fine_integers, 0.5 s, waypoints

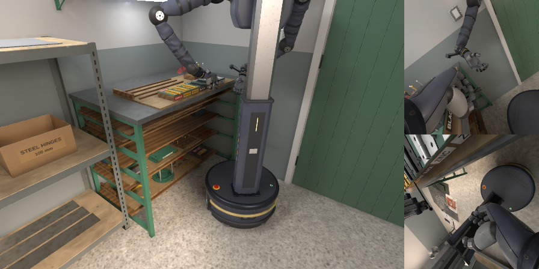R 178 46 896, -97 21 8, -1 32 -95, 45, tips 15 17 124, 21 77 125, 4 77 125, -12 78 122, -27 80 109. L 111 209 906, 17 -33 -93, -64 68 -35, 0, tips 18 -37 106, 19 -51 108, 7 -45 63, -10 -42 56, -22 -41 51. Base. Camera -1298 386 1314, 88 -6 -46, -7 -100 1
17818,4578,89563,-10357,-11548,8335,4519,1509,1661,12430,2100,7687,12549,403,7673,12520,-1244,7758,12175,-2734,7976,10942,11122,20904,90629,-10983,28455,-5753,0,1765,-3656,10638,1928,-5088,10770,665,-4530,6277,-1035,-4196,5628,-2179,-4135,5092,0,0,0

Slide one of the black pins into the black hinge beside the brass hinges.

17847,4548,89566,-10357,-11544,8337,4527,1511,1575,12439,2097,7770,12555,402,7641,12489,-1245,7743,12172,-2728,7963,10943,11560,21477,90629,-10813,28458,-5691,0,1840,-4575,10131,2115,-4336,10276,663,-4451,6327,-964,-4143,5648,-2112,-4056,5171,3,11,4
